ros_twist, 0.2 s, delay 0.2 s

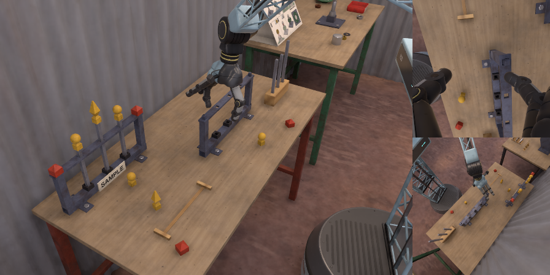R 725 56 241, 11 11 -99, 88 -46 4, 94, tips 0 -65 176, 30 125 157, 0 52 178, -30 119 162. Base. Camera 519 1135 964, 18 -77 -61, -97 -23 0

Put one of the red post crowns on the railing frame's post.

twist: {linear: {x: -0.003, y: 0.229, z: 0.004}, angular: {x: 0.19, y: -0.12, z: -0.25}}
gripper: {position: 0.064}
thumb: {thumb_x: 0.000, thumb_y: 0.024, thumb_z: 0.001}
index: {index_x: 0.000, index_y: 0.000, index_z: 0.000}
middle: {middle_x: 0.000, middle_y: -0.016, middle_z: 0.000}
ring: {ring_x: 0.000, ring_y: 0.000, ring_z: 0.000}
cmd_vel: {linear: {x: 0.000, y: 0.000}, angular: {z: 0.00}}
